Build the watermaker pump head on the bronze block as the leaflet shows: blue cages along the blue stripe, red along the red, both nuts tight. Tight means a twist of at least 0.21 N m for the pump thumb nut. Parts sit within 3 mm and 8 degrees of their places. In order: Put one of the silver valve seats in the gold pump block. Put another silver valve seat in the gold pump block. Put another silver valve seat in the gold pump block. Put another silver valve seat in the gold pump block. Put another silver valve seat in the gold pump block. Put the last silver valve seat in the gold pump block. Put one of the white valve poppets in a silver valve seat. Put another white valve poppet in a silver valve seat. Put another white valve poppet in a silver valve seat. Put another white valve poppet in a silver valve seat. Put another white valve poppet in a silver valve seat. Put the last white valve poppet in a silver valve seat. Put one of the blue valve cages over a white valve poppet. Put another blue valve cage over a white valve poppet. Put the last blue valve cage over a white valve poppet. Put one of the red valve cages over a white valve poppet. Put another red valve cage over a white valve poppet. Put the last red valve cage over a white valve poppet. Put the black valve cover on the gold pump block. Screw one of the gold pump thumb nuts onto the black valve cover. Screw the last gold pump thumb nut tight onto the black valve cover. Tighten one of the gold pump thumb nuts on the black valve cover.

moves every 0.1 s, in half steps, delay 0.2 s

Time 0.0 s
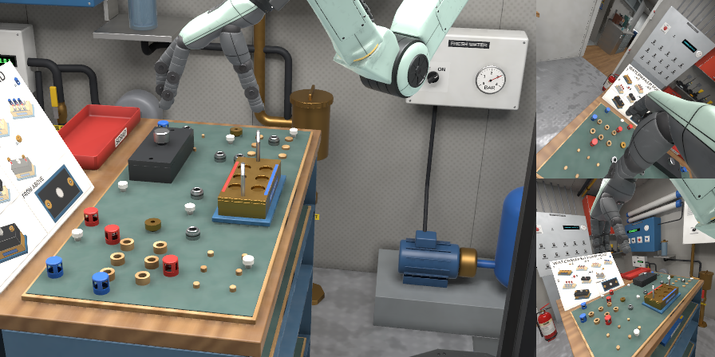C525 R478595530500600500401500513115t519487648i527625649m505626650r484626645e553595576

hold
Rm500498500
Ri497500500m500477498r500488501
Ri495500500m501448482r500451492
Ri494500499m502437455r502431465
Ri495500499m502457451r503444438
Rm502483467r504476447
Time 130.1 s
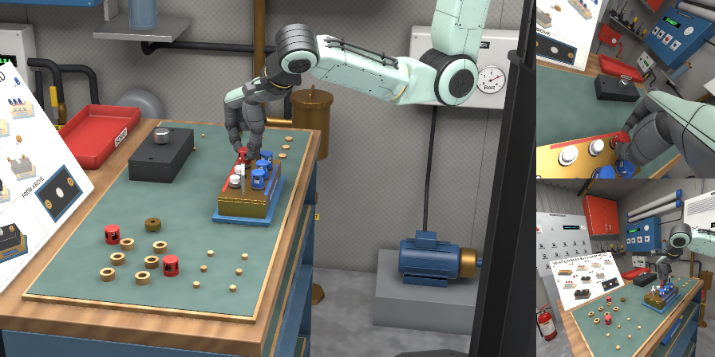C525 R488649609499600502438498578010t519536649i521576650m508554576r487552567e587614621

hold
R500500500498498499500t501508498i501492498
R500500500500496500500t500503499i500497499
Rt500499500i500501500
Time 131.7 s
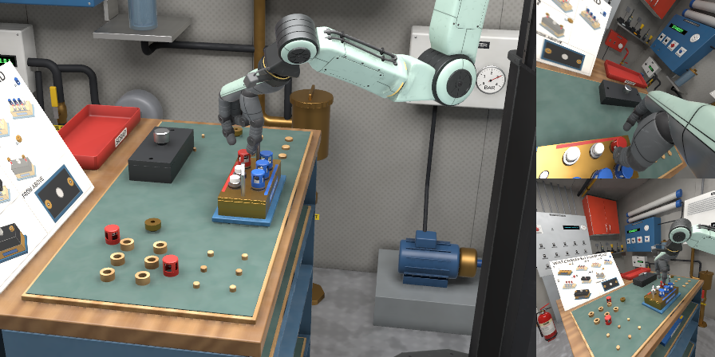C525 R485643606499600501427498569022t519528649i520585650m508553584r487548578e585614620

R447502450499464502500
R445504447497464501500m500500503
R445506447497462501500
R442506448499462502500m500500502
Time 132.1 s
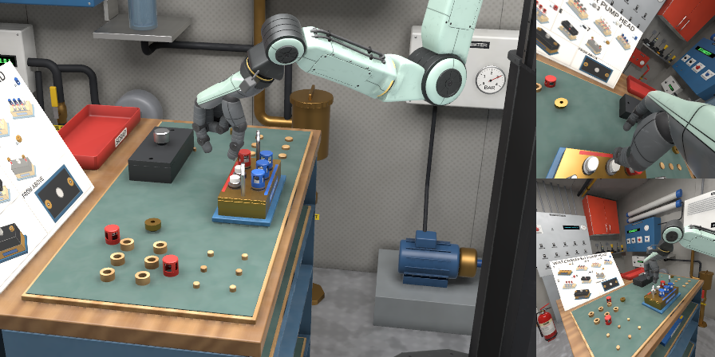C525 R474644596499600501411498546022t519528649i520585650m508553587r487548579e577613617

R440508447499464502500
R441508445497464501500
R441510445497464501500
R441510445499464502500
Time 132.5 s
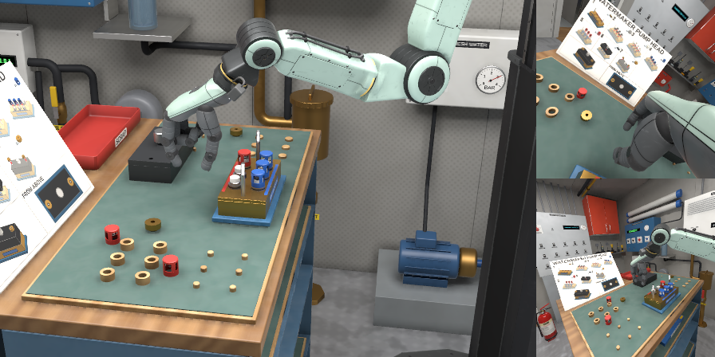C525 R460645584499600501402499519022t519528649i520585650m508552589r487548580e567610614

R441512445499464502500
R442514448497464501500
R444516448497464501500
R447518450498464504500
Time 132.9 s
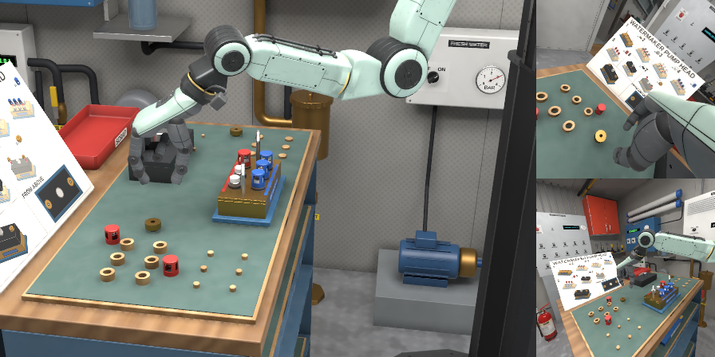C525 R447648572499600501400499492022t519528649i520585650m508552589r487548580e555604610

R448520453498464504500
R452522458497464501500
R461524463497466501500
R475526475497472501500
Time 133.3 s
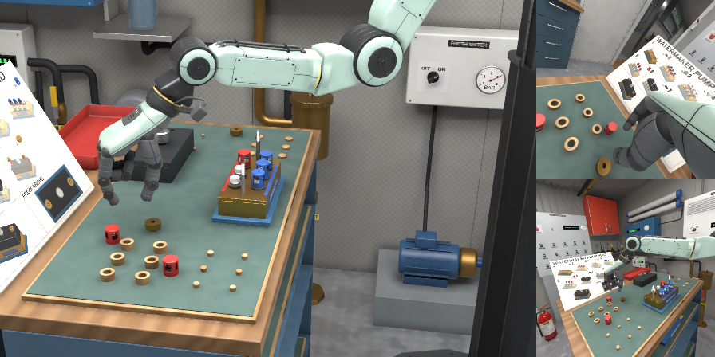C525 R435652562499600500407499464022t519528649i520585650m508552589r487548580e542596606

R486524488497480501500
R494514494499490502500
R500504500499496502500
hold
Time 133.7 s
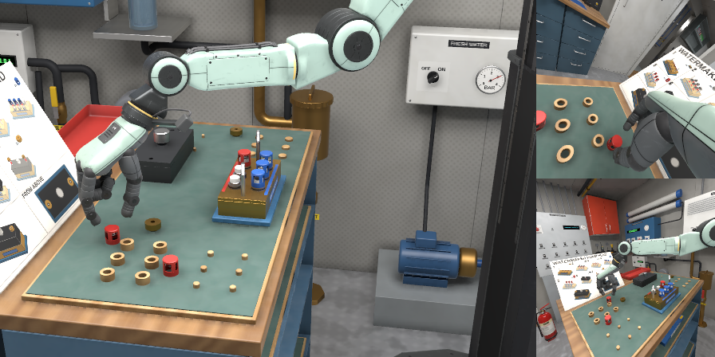C525 R430658557499600499415499447022t519528649i520585650m508552589r487548580e535591605

hold
hold
hold
R501502498
hold
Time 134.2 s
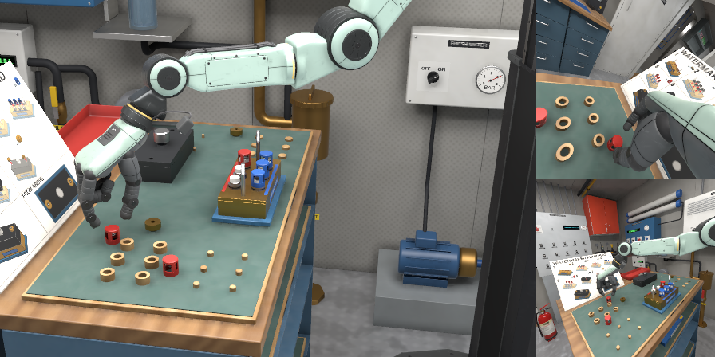C525 R430658557498600499415498447022t519528649i520585650m508552589r487548580e535591605

hold
hold
R498518499t501504500i501496500
R497536501t501507500i501492500
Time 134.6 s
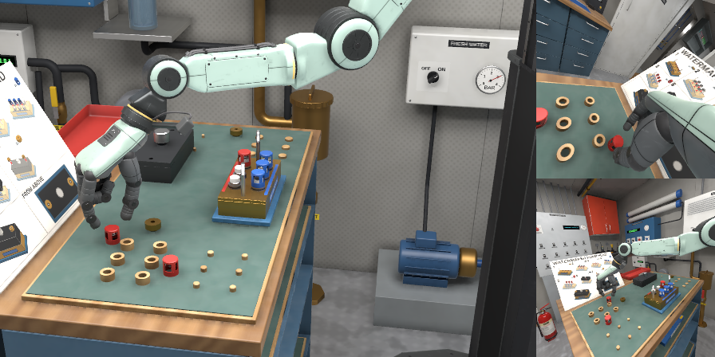C525 R430658557498600499415498447022t519528649i520585650m508552589r487548580e535591605

R498528499t500510500i501490500
Rt500502499i500497499
R500500500t500505498i500494498m500500498r500501498
Rt501509498i501491498m500500496r500500496
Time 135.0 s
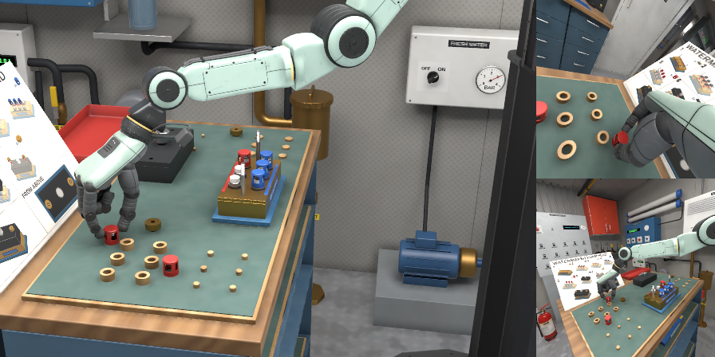C525 R430663556499600499415498447011t519535649i521578650m508552590r487548580e534590604

Rt501510498i501491498
R502496501m500500496r500500497
R508482507t501510498i501491498m500500496r500500497
R516464513m500500496r500500497
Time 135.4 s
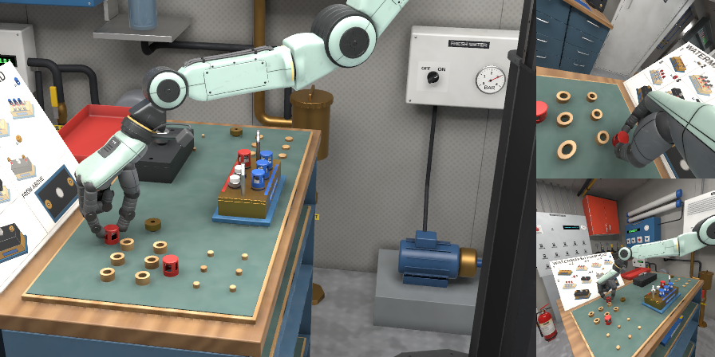C525 R430663557499600499415498447009t519536648i521576650m508553585r487548575e534590605

R532460525m500500496r500501497
R547466535m500500496r500501497
R556470543
R564470549m500500497r500501497
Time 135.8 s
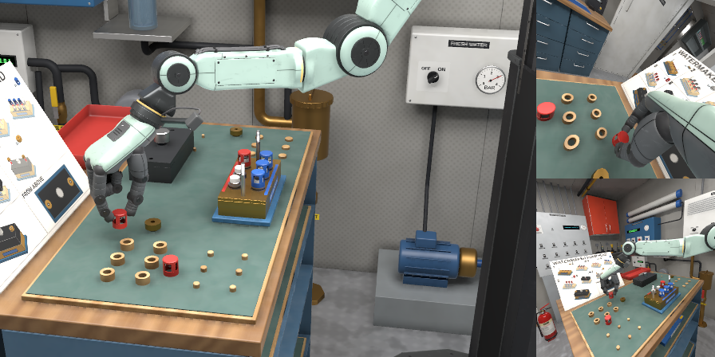C525 R437655562498600499415498447009t519536648i521576650m508553580r487549571e543598609

R572474556
R576476558m500501498r500501498
R577478559
R577480559m500501499r500501499
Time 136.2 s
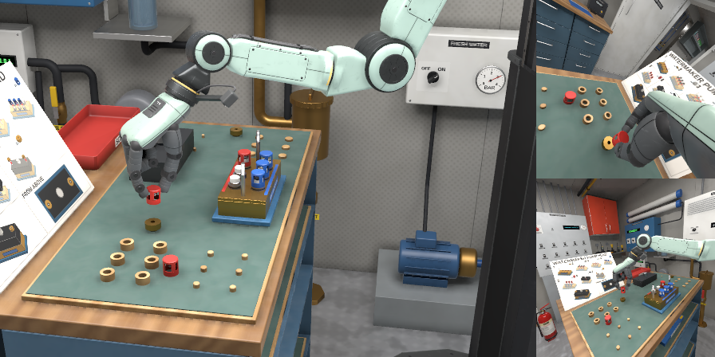C525 R452649573497600499415497447009t519536648i521576650m508553577r487550568e559607616

R577484559
R578486561
R578488561
R576490558
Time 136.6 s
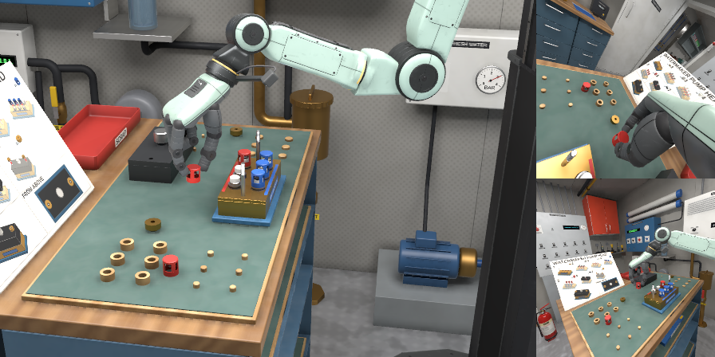C525 R470644586497600499415497447010t519536648i521576650m508554576r487551567e575613622

R566496550
R549504539
R530510524
R513508509
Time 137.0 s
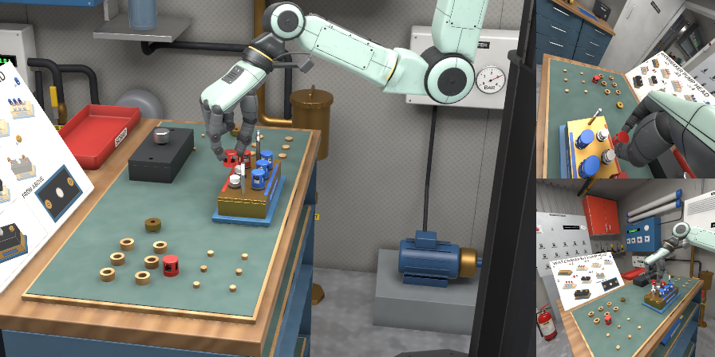C525 R484643597497600499415497447010t519536648i521576650m508554576r487551567e589615625

hold
hold
R503502504
R504506505
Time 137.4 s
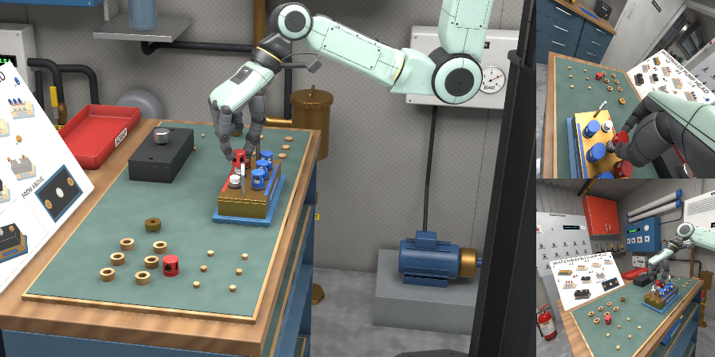C525 R486644598498600499415498447010t519536648i521576650m508554576r487551567e591615625

R503514504
R502520501
R500520500
R500516500
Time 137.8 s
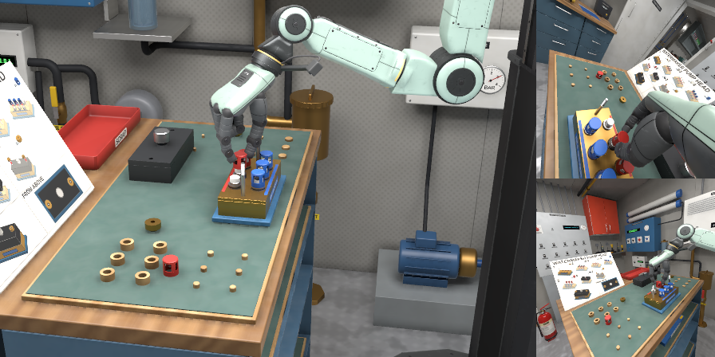C525 R486647599499600499415498447010t519536648i521576650m508554576r487551567e592615626

hold
hold
R500500500
hold
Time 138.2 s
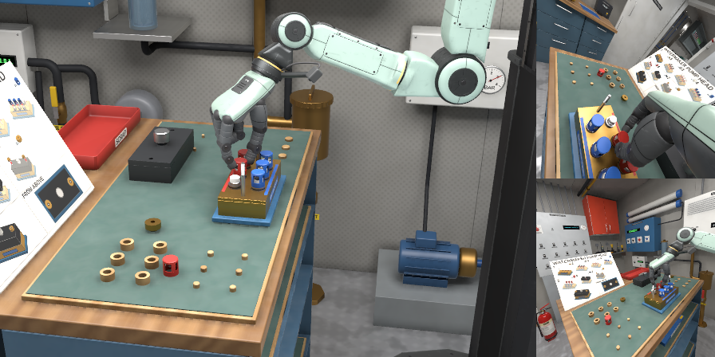C525 R486649599499600499415498447010t519536648i521576650m508554576r487551567e593615626

Rt501507498i501493498
R500500500500498500500t500502499i500498499
R500500500500496500500t500499500i500501500
hold
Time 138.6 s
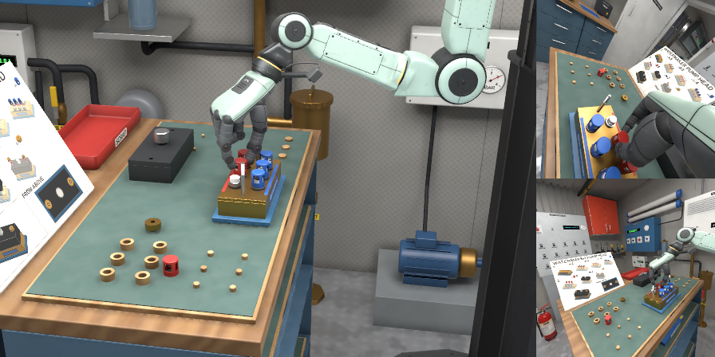C525 R486649599498600499416498446011t519536648i521576650m508554576r487551567e593615626

Rt500499500i500501500
hold
Rt500497500i499503500
R500498500t500494500i499506500m500499503r500499503
R500496500t500494500m500498505r500497507
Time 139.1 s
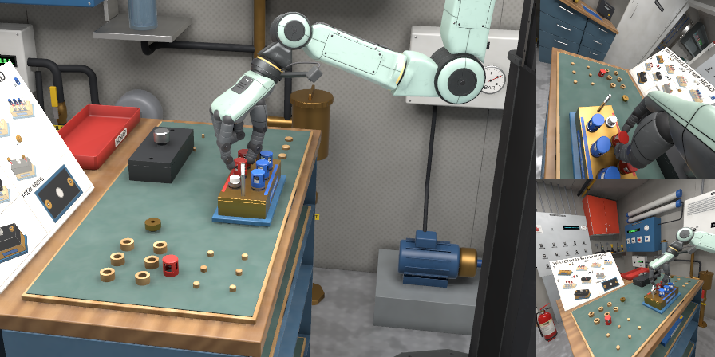C525 R486649599499600499416498445013t519534648i521578650m508554576r487551567e593615626

R500484500500502500500m500498509r500497508
R496470495500504500500m500499509r500499507
R477466476500506500500r500500505
R456472455500508500500
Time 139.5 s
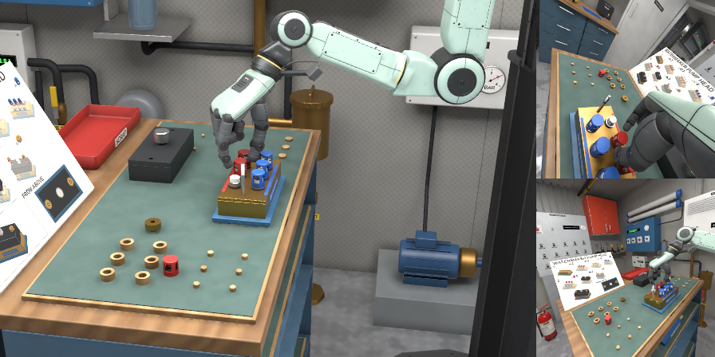C525 R486647599499600499416498446021t519528648i520584650m508552583r487548575e591615625

R443488437500508500500m500501502r500500502
R440502426500506500500
R443508421500506500500m499501502
R450512417499508502500
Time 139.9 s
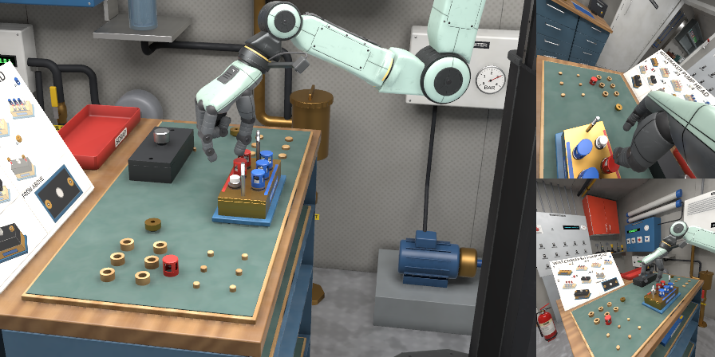C525 R476642588499600499413499451022t519528648i520585650m508552588r487548579e579613622

R458516415499508502500m500500501
R463518413499506502500
R467520411499506502500
R472524409499506502500
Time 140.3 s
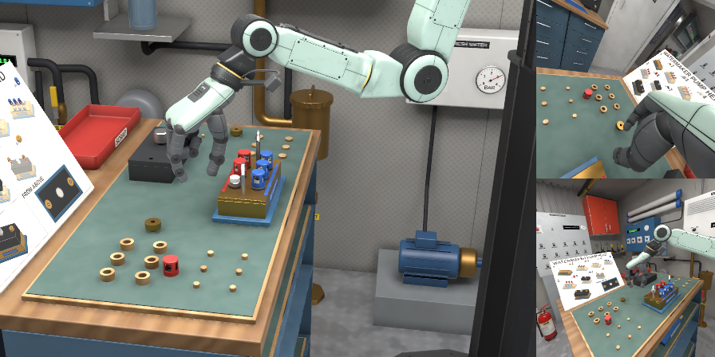C525 R465645570499600500410499456022t519528648i520585650m508552590r487548580e568610615

R479524406499506502500
R486526405499506502500
R493528409499506502500
R499530415499508502500
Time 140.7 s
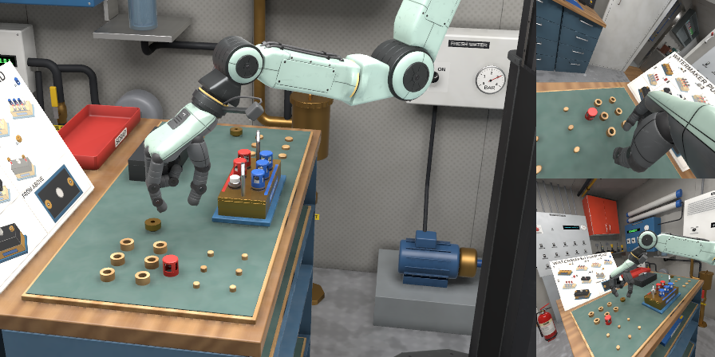C525 R459650549500600500408500460022t519528648i520585650m508552590r487548580e560606605

R501528432
R503524454499504502500
R504516477
R501506494497502501500
